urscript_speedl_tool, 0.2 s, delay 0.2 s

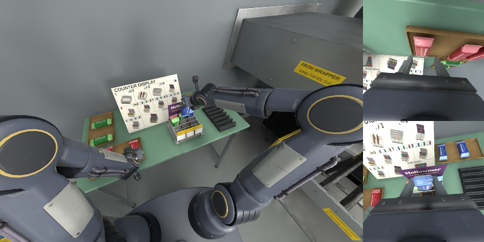R 28 437 514, -32 71 63, 92 7 39, 49. L -265 600 310, -29 71 64, -91 0 -42, 56. Base. Camera 1534, 0 75 66, 100 0 0

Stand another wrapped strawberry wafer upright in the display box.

speedl(in_tool([-0.040, 0.005, 0.054, 0.00, 0.00, 0.00]), a=5) # right
rq_move(164) # right
speedl(in_tool([0.000, 0.000, 0.000, 0.00, 0.00, 0.00]), a=5) # left
rq_move(125) # left
set_base([0.000, 0.000, 0.00])
